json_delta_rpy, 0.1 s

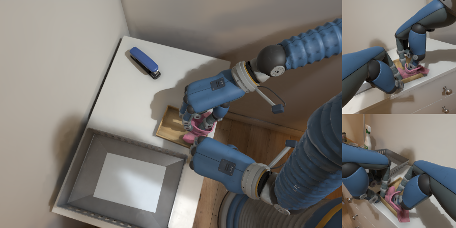R 612 238 48, -18 26 -95, 44 88 16, 2, tips 30 56 198, 29 98 201, 11 70 120, -18 64 106. L 537 252 31, 32 -4 -95, -72 -66 -21, 0, tips 26 -62 198, 30 -88 200, 11 -72 102, -19 -69 90. Camera 469 417 817, 27 -15 -95, -49 -87 0

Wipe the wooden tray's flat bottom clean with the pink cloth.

{"right": {"grip": 0.01, "thumb": {"thumb_x": -5.2, "thumb_y": 6.0, "thumb_z": -1.2}, "index": {"index_x": 0.1, "index_y": -1.5, "index_z": -0.7}}}
